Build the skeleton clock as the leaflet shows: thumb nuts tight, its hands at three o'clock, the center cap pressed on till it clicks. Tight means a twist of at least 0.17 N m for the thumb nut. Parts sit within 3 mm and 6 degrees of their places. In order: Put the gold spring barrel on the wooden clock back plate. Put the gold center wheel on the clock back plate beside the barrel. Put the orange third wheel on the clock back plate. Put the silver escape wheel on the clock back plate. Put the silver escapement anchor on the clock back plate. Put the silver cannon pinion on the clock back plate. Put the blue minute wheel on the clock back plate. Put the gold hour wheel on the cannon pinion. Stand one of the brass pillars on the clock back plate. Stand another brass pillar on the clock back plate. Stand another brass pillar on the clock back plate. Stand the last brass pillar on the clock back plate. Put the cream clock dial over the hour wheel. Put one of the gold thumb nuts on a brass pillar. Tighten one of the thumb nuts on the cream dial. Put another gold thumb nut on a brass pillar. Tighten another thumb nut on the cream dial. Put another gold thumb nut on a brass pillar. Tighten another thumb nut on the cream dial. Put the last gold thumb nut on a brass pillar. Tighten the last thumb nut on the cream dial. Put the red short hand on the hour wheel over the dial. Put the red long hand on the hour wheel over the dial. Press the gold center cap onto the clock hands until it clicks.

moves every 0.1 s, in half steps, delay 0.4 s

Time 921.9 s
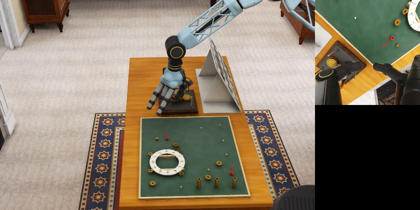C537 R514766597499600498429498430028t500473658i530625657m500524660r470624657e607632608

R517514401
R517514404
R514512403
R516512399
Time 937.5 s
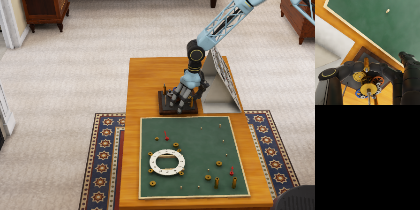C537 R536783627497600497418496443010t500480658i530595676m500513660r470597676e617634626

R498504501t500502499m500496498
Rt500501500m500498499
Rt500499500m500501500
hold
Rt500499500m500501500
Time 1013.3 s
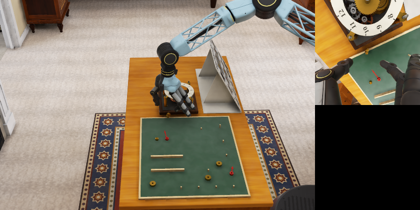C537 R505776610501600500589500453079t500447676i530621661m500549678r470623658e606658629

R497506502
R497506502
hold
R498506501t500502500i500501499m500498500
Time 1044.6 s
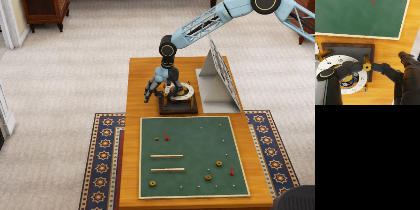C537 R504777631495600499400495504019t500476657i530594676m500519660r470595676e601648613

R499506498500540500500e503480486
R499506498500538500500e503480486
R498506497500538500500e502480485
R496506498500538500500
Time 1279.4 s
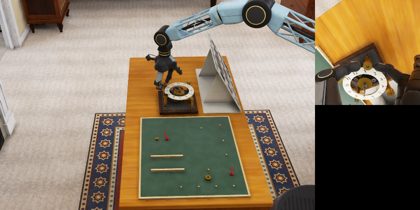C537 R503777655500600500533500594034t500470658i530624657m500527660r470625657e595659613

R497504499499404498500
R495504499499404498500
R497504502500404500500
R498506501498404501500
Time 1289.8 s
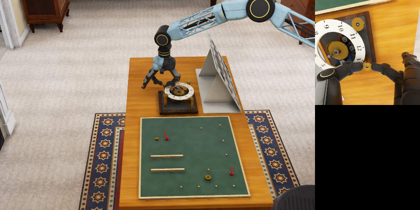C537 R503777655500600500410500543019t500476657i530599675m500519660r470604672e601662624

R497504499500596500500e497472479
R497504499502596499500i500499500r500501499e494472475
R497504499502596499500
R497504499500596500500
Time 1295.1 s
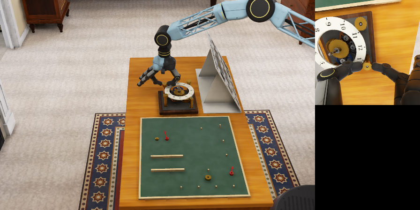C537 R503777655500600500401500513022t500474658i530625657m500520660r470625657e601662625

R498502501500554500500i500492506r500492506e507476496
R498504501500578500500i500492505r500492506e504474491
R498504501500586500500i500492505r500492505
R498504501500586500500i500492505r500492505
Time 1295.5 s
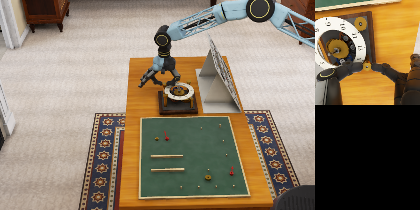C537 R503778655500600500402500518019t500477657i530616664m500519659r470616664e601662625

R497504499500586500500i500492505r500494504
R498504501500586500500i500492505r500494503
R497504499500586500500i500493503r500496502
R497506499500586500500
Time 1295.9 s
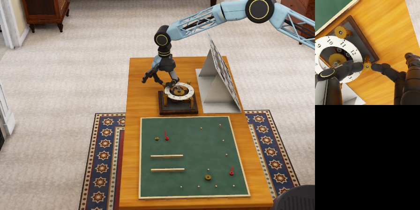C537 R503777655500600500426500568019t500477657i530606670m500519659r470606671e600661622

R497506499500586500500t500506498i500497501r500497501
R497504499502584499500i500498501e498474480
R497504499502584499500r500497501
R497504499500586500500r500496501
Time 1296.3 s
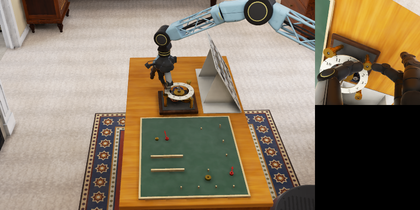C537 R503778655500600499485501599019t500477657i530596675m500519659r470601674e597660617

R496504498500586500500
R496504498500566500500
R496506498502532499500
hold
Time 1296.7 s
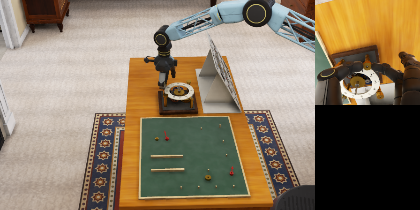C537 R503777655500600500543501590019t500477657i530595676m500519660r470595676e596660614

hold
hold
hold
hold
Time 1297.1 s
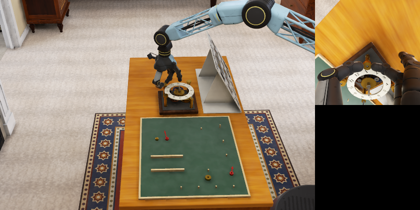C537 R503777655500600500562500578018t500478657i530595676m500519659r470594676e594659611

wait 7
Rt500504498m500489495
Rt500502499m500496498
Rt500499500m500499500
Rm500501500
Rt500499500
Rt500499500
Rt500497500i500504498m500502500r500504498
Rt500495500m500504499
Rt500496500
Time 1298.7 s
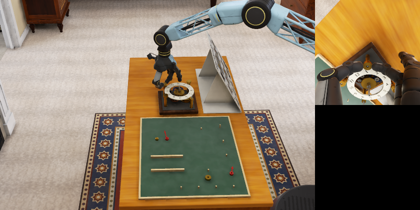C537 R503777655500600500562500579022t500477657i530595676m500522660r470594676e594659611

Rt500498500
R497504502500496500500i500511494m500501501r500511495
R497504502500466500500t500500501i500516491m500500501r500518490
R498504501500432500500i500516490r500516490
R498502501500434500500t500500501i500515489r500514490
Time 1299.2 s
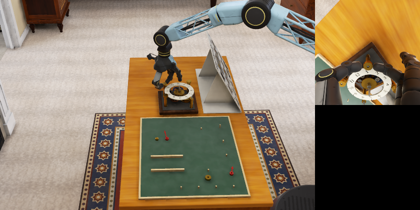C537 R503778654500600500562500579029t500473657i530598675m500525659r470598674e594659611

R497502499500466500500i500511491r500511492
R496506500i500508494r500508494
R496514500
R497514502r500501499
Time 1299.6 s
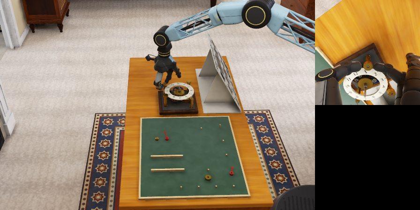C537 R503778655500600500536500593030t500473658i530614665m500526660r470614665e595659613

hold
hold
R499504503t500501500i500500499
R499504505t500502499i500499500m500497499
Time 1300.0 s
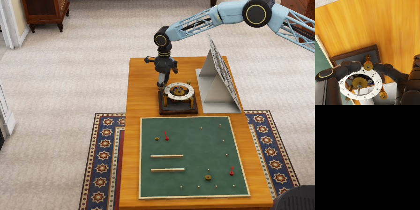C537 R503779655500600500529500596030t500473658i530624657m500525660r470624657e595660613

Rt500506497i500495504m500491496r500499501
Rt500503500i500501499m500498500r500502498
Rt500503501m500497502
Rt500501500i500501499m500496500r500502498
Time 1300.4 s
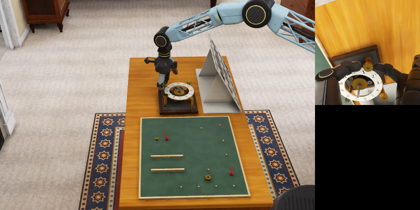C537 R503779655500600500529500596028t500473658i530623658m500525660r470622659e595660613

Rt500506497i500496503m500488494r500498501
Rt500510494i500494505m500481489r500495504
Ri500492506r500493506
Rt500512495i500492506m500481491r500494504
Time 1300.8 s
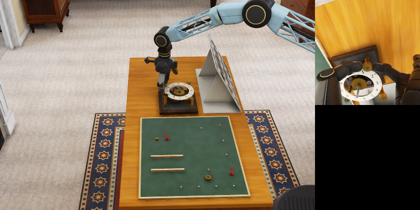C537 R503779655500600500529500596022t500476658i530623658m500521660r470622660e595660613

Ri500492505r500496503
Ri500492505r500496503
R497504499500506500500i500492505m500481490r500494503
R497504499500514500500i500494504r500498502
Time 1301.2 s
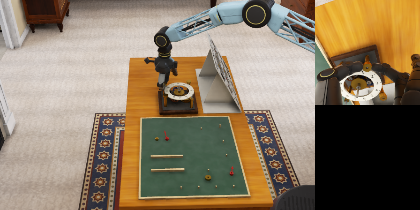C537 R503779655500600500529500596019t500477656i530616663m500519658r470613667e595660614

R497504499499520498500i500494504r500498501
R497504499499522498500i500494504r500495503
R498504501500520500500i500494504r500495503
R498504501500520500500i500493504
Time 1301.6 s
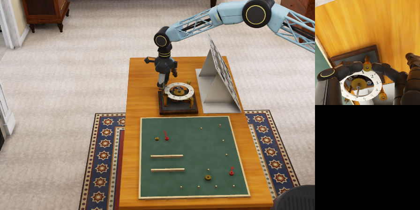C537 R503779655500600500533500595018t500477657i530606670m500519659r470606671e595660613

R497504502500520500500
R496504500500520500500
R496504500500520500500
R496504500500520500500
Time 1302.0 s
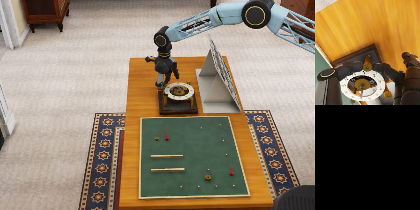C537 R503779655500600500546500589018t500477657i530599674m500519659r470603673e595660612

R497504502500520500500
R498504501500520500500
hold
R497504502500506500500
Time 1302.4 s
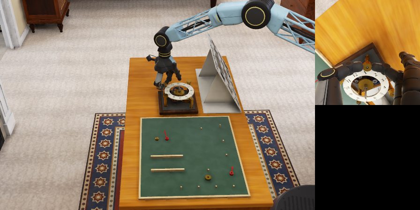C537 R503779655500600500556500583018t500478657i530596676m500519659r470602673e594660611

hold
hold
hold
hold
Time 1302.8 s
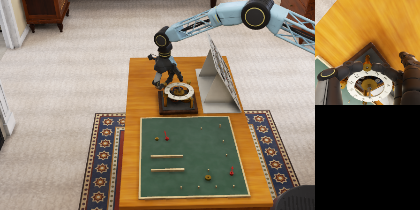C537 R503779655500600500564500577018t500478657i530596676m500519659r470602673e594660610

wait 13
Rt500510495i500499500m500483491r500499501
Rt500505498m500492496r500499500
Rt500499500i500501500m500499500r500500499
Ri500501500m500501500r500501499
Rt500499500
Rr500501500
Rt500498500m500501500
Rt500496500m500504500
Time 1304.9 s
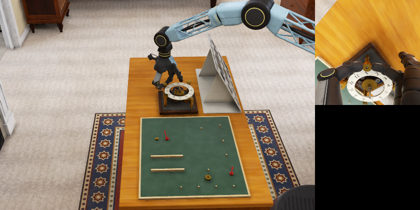C537 R503779655500600500565500576020t500476657i530596676m500520659r470601673e594660610

Rt500496500
Ri500503498r500502499
Rt500499500i500515491r500512492
R498504501500486500500i500517490r500516489e512480509
R498504501500466500500i500516490m500501501r500516488e515480514
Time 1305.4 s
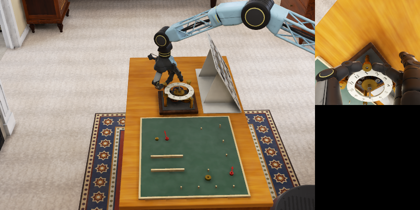C537 R503779655500600500565500576026t500473657i530596676m500523659r470603673e594660610

R498502501500452500500i500513491r500510492e516478516
R496502500500448500500i500511492r500505495e513478513
R496502500500462500500i500508494r500505496
Rr500505496
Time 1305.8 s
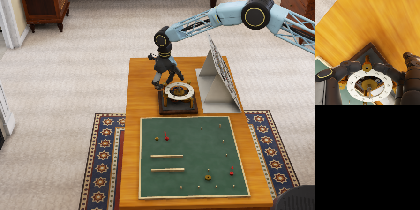C537 R503779655500600500557500582030t500472657i530612666m500525659r470618663e595660612

hold
Rt500501501i500501499m500499500r500503497
Rt500504501m500496500
Rt500505500m500495500
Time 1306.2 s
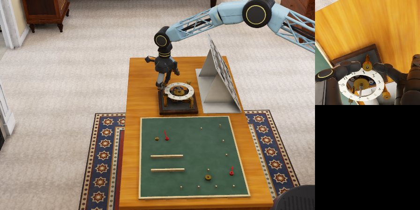C537 R503779655500600500534500594030t500472657i530624658m500525660r470621661e596660614

Rt500505500m500495500
Rt500504500m500495500
Rt500499499m500498499
Rt500504497i500499501m500491495r500496504
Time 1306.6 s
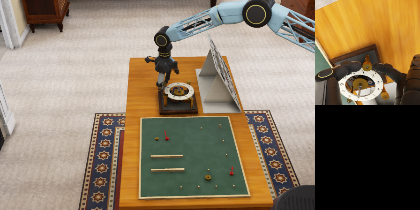C537 R503779655500600500534500594026t500473658i530623658m500523660r470624657e596660614

Rt500509494i500495504m500483490r500493506
Rt500512494i500492507m500480489r500493506
Ri500492507m500482490r500492506
Rt500513494i500492506m500481490r500492506
R497504499499506498500i500493505r500492506
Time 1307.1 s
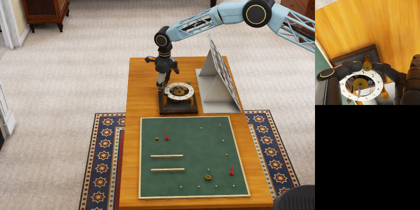C537 R503779655500600500534500594019t500476657i530621660m500519659r470622660e596660614

R497504499499512498500r500492505
R497504499500518500500t500512494i500499500r500492505
R498504501500520500500i500501499m500480490r500493504
R498504501500522500500r500492504
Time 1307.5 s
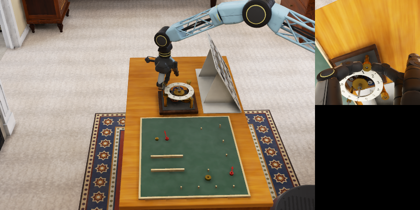C537 R503779655500600500534500594018t500477657i530611668m500518659r470613666e596660614

R496504500500522500500
R496504500500520500500r500494503
R496504500500520500500t500511495m500482491r500494503
R496504500500514500500t500512494m500481490
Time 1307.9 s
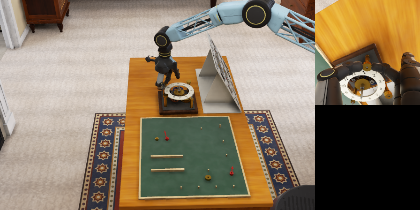C537 R503779655500600500545500589018t500477657i530603673m500519659r470604672e595660613

R496504500500508500500r500497501
Rm500480490
hold
hold
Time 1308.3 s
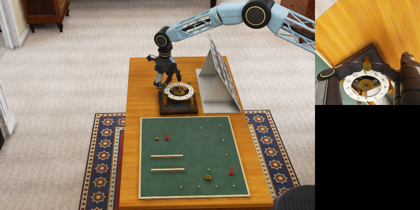C537 R503779655500600500557500582018t500477657i530603673m500518659r470596676e595660612

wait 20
R496504500499504498500
R496504500499510498500
R494504501500512500500
R496504500500512500500
R496504500500512500500
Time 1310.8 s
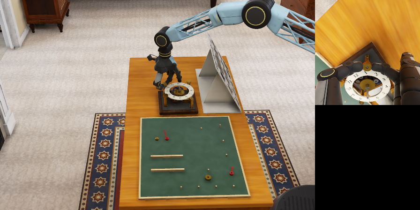C537 R503779655500600500559500581018t500477657i530603673m500518659r470594676e594660611

R496504500500512500500
hold
hold
hold
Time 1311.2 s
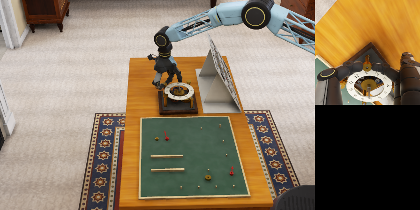C537 R503779655500600500565500576018t500477657i530603673m500519659r470594676e594660611

hold
hold
hold
hold
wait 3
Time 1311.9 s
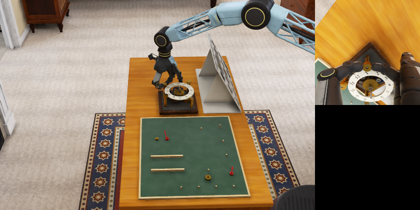C537 R503779655500600500568500574018t500477657i530603673m500519659r470594676e594660610

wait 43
Rt500508496i500504498m500485492
Rt500503499i500501499m500494498
Rt500499500i500499500m500499500
Ri500499501m500500501
Rt500499500m500500499
Rm500500499
Rt500497500i500502499m500503499r500504498
Rt500493500i500508494m500506500r500513494
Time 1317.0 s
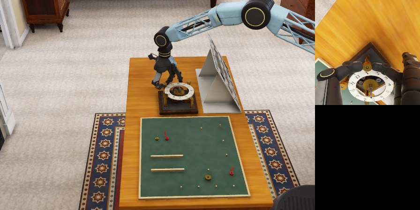C537 R503779655500600500568500574021t500476657i530603673m500520660r470594676e594660610

Ri500510493m500507500r500520489
Rt500497500i500514489m500504500r500519488
Rm500501500r500514490
Rt500501501i500510493r500511491
hold
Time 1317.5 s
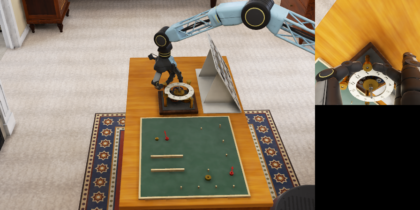C537 R503779655500600500568500574029t500472657i530607671m500525660r470603673e594660610

Ri500505496r500505496
Ri500507494
hold
hold
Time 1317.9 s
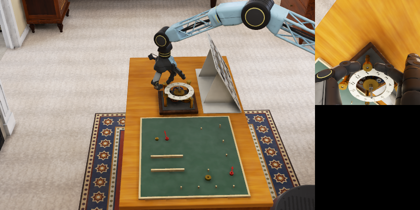C537 R503779655500600500568500574033t500471658i530618663m500527660r470622659e594660610

hold
hold
hold
hold
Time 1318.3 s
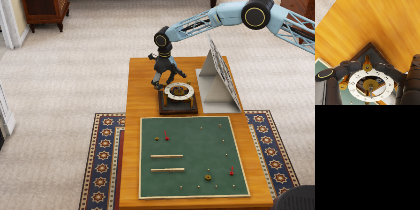C537 R503779655500600500568500574033t500471658i530625657m500527660r470625657e594660610

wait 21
R497504502500484500500t500501500m500499500
R497502502500470500500m500498500
R498502501500460500500t500503498i500497502m500495498r500497502
R498502501500460500500t500500499i500500499m500499500r500500499
R498504501499460498500t500500501i500502498r500501499
R497504502499464498500t500500501i500503497
R497504502500476500500m500501501
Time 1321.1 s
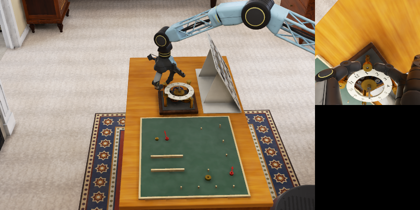C537 R503779655500600500557500582031t500472658i530624657m500526660r470624657e595660612

Ri500505496
Ri500505496
hold
Ri500503497
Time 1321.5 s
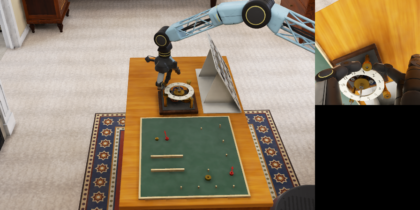C537 R503779655500600500534500594029t500472658i530620661m500525659r470625657e595660613

hold
Rt500502500m500498500
Rt500505500m500495500
hold
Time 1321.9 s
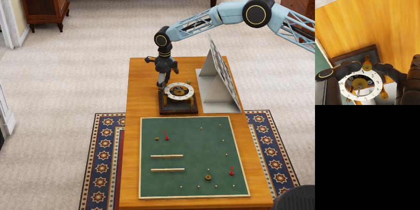C537 R503779655500600500532500595030t500472658i530624658m500525660r470625657e595660613

Rt500504500m500495500
Rt500498500m500495500
Rt500501499i500499501m500496498r500499501
Rt500506496i500494505m500489494r500495504
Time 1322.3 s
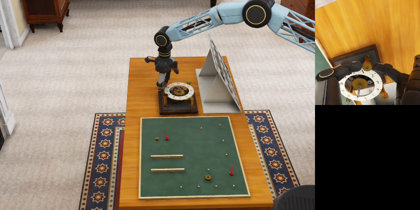C537 R503779655500600500532500595024t500475658i530625657m500523660r470625657e595660613

Rt500512494i500493506m500483490r500493506
Rt500512494i500492506m500482490r500492506
Rt500513494i500492506m500481490r500492506
Ri500492506r500492506
